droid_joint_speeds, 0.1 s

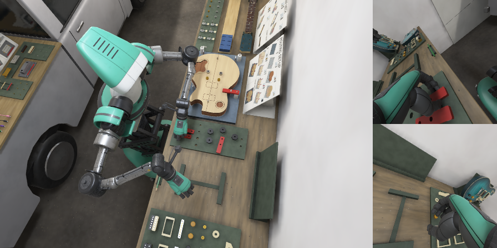R joints 114 92 -85 119 71 -86 51, 453 -416 207, 0 1 -100, 91 -42 -1, 28, tips 15 25 124, 21 68 125, 4 69 125, -12 69 122, -27 71 109. L joints 82 28 -88 118 75 -54 -1, 328 -99 15, 0 0 -100, 0 100 0, 19, tips 15 -28 124, 24 -62 125, 7 -62 125, -10 -40 60, -21 -40 54. Torso joints 233. Base. Camera 590 -599 1303, -17 40 -90, 97 22 -8

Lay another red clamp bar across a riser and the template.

[0.00, 0.00, 0.00, 0.00, 0.00, 0.00, 0.00, 0.71, 0.000, 0.000, 0.000, 0.000, 0.000, 0.000, 0.000, 0.000, 0.000, 0.000, 0.000, 0.000, 0.000, 0.000, 0.000, 0.06, 0.00, 0.06, 0.03, 0.07, -0.06, 0.02, 0.96, 0.000, 0.000, 0.000, 0.000, 0.000, 0.000, 0.000, 0.000, 0.000, 0.001, -0.009, -0.013, 0.000, 0.000, 0.000, 0.000, 0.000, 0.000, 0.00]
